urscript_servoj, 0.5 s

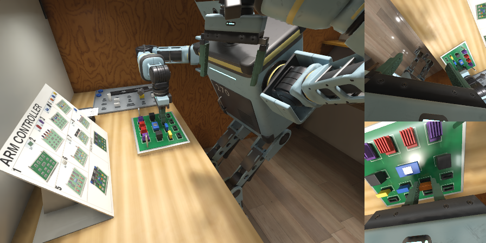R joints 118 37 -91 126 -93 90 -82, 393 -124 855, 0 -1 -100, -16 -99 1, 30. L joints 162 52 -85 114 -49 112 -78, 354 242 1160, 0 0 -100, 52 -86 0, 110. Torso joints 352. Base. Camera 630 556 1293, -38 -75 -54, -89 45 0
servoj([2.0671, 0.6481, -1.5930, 2.2016, -1.6314, 1.5621, -1.4276]) # right
rq_move(186) # right
servoj([2.8305, 0.9122, -1.4827, 1.9883, -0.8574, 1.9516, -1.3572]) # left
rq_move(0) # left
set_torso([0.352])
set_base([0.000, 0.000, 0.0000])

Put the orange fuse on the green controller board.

servoj([2.0310, 0.6451, -1.6192, 2.1902, -1.6834, 1.5424, -1.4299]) # right
rq_move(207) # right
servoj([2.8287, 0.9104, -1.4838, 1.9845, -0.8598, 1.9520, -1.3598]) # left
